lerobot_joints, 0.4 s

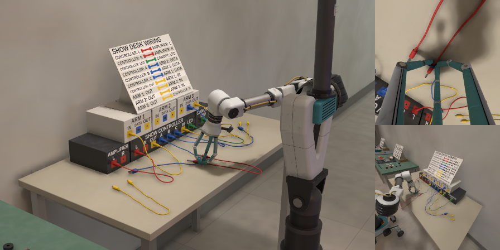R joints 65 56 -81 122 58 -79 -42, 555 -213 13, 24 4 -97, -32 95 -4, 9, tips 0 -21 201, 5 2 197, -5 2 199. Torso joints 351. Base. Camera -568 1484 940, 54 -76 -35, -81 -58 1
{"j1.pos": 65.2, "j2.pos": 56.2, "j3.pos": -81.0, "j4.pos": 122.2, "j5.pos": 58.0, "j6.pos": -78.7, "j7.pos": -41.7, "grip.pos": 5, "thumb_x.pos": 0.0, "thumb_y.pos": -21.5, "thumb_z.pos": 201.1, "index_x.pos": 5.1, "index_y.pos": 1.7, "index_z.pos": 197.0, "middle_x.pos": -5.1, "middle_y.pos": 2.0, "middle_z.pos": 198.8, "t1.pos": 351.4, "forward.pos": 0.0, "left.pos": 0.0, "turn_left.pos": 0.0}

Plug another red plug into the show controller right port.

{"j1.pos": 65.0, "j2.pos": 56.2, "j3.pos": -81.1, "j4.pos": 122.1, "j5.pos": 58.1, "j6.pos": -78.4, "j7.pos": -41.8, "grip.pos": 0, "thumb_x.pos": 0.0, "thumb_y.pos": 0.0, "thumb_z.pos": 197.1, "index_x.pos": 3.2, "index_y.pos": 1.9, "index_z.pos": 197.5, "middle_x.pos": -2.5, "middle_y.pos": 1.3, "middle_z.pos": 197.9, "t1.pos": 351.2, "forward.pos": 0.0, "left.pos": 0.2, "turn_left.pos": 0.0}
